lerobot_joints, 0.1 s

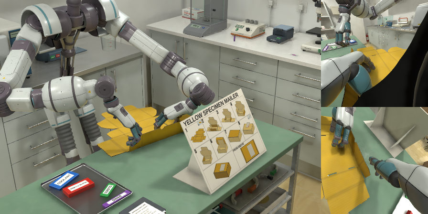R joints 68 52 -57 108 62 -81 23, 646 -240 965, -29 -14 -95, 87 38 -32, 0, tips 83 118 99, 33 101 130, 6 105 137. L joints 68 24 -53 69 100 -100 -56, 638 65 907, -46 5 -88, 24 97 -7, 85, tips 22 -5 154, 30 -111 155, 6 -110 155. Torso joints 529. Base. Camera 1962 -1329 1905, -63 65 -42, 72 69 -2
{"right_j1.pos": 67.8, "right_j2.pos": 52.4, "right_j3.pos": -57.0, "right_j4.pos": 107.6, "right_j5.pos": 61.8, "right_j6.pos": -81.2, "right_j7.pos": 23.0, "right_grip.pos": 0, "right_thumb_x.pos": 83.5, "right_thumb_y.pos": 118.0, "right_thumb_z.pos": 98.5, "right_index_x.pos": 33.2, "right_index_y.pos": 100.5, "right_index_z.pos": 129.5, "right_middle_x.pos": 6.4, "right_middle_y.pos": 105.0, "right_middle_z.pos": 137.3, "left_j1.pos": 67.5, "left_j2.pos": 23.9, "left_j3.pos": -53.4, "left_j4.pos": 69.4, "left_j5.pos": 99.9, "left_j6.pos": -99.9, "left_j7.pos": -56.3, "left_grip.pos": 71, "left_thumb_x.pos": 21.8, "left_thumb_y.pos": -5.5, "left_thumb_z.pos": 153.6, "left_index_x.pos": 30.1, "left_index_y.pos": -110.8, "left_index_z.pos": 154.8, "left_middle_x.pos": 5.7, "left_middle_y.pos": -110.3, "left_middle_z.pos": 154.5, "t1.pos": 529.2, "forward.pos": 0.0, "left.pos": 0.0, "turn_left.pos": 0.0}

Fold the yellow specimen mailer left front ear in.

{"right_j1.pos": 67.6, "right_j2.pos": 53.6, "right_j3.pos": -56.6, "right_j4.pos": 106.7, "right_j5.pos": 64.8, "right_j6.pos": -79.0, "right_j7.pos": 14.6, "right_grip.pos": 0, "right_thumb_x.pos": 83.1, "right_thumb_y.pos": 117.6, "right_thumb_z.pos": 98.9, "right_index_x.pos": 33.2, "right_index_y.pos": 100.4, "right_index_z.pos": 129.5, "right_middle_x.pos": 6.4, "right_middle_y.pos": 105.1, "right_middle_z.pos": 137.3, "left_j1.pos": 67.3, "left_j2.pos": 23.7, "left_j3.pos": -53.6, "left_j4.pos": 68.7, "left_j5.pos": 99.8, "left_j6.pos": -99.7, "left_j7.pos": -56.8, "left_grip.pos": 73, "left_thumb_x.pos": 16.0, "left_thumb_y.pos": -4.4, "left_thumb_z.pos": 153.4, "left_index_x.pos": 30.0, "left_index_y.pos": -111.0, "left_index_z.pos": 154.8, "left_middle_x.pos": 3.9, "left_middle_y.pos": -112.9, "left_middle_z.pos": 155.3, "t1.pos": 528.6, "forward.pos": -0.1, "left.pos": -0.2, "turn_left.pos": 0.0}
